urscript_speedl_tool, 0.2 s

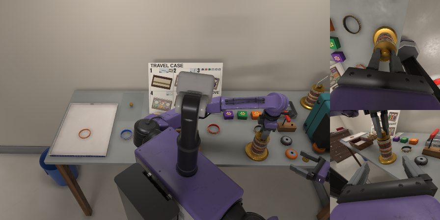R 576 981 636, -69 21 69, 71 0 70, 94. L 449 951 767, 0 100 0, -14 0 -99, 29. Base. Camera 1858, -2 71 70, 100 2 0

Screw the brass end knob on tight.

speedl(in_tool([0.000, 0.000, 0.000, 0.00, 0.00, 0.00]), a=5) # right
rq_move(0) # right
speedl(in_tool([0.000, 0.000, 0.000, 0.01, -0.01, 1.72]), a=5) # left
rq_move(183) # left
set_base([0.000, 0.000, 0.00])
